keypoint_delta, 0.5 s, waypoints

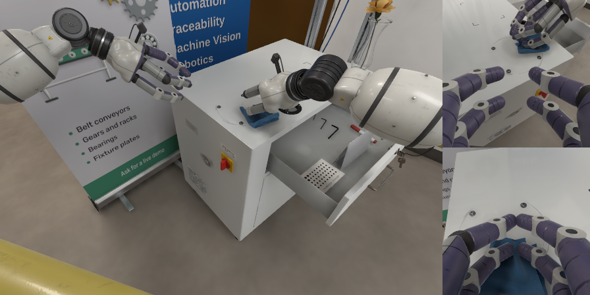R 129 505 751, -37 64 67, 88 0 48, 0, tips 29 -10 236, 29 11 237, -29 13 237, -29 -16 236. L -142 421 727, 81 58 12, 15 0 -99, 40, tips 29 33 235, 29 -33 234, -29 -33 234, -29 33 235. Camera 1402, 0 71 70, 100 0 0

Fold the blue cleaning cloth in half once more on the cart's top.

R500493500t500517491i500473487m500473487r500526489 L500500500m500500500r500500500
